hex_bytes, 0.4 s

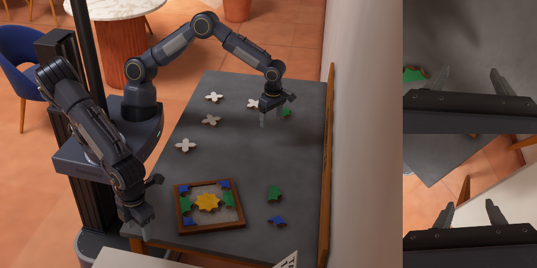R -203 915 749, 0 100 1, 72 0 -69, 60. L 251 966 1333, 0 100 -1, -78 0 -62, 80. Base. Camera 1044, -2 61 79, 100 3 0

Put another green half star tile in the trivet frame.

8047FE7FE80080080074969D3E183E80B7E8681461800800800
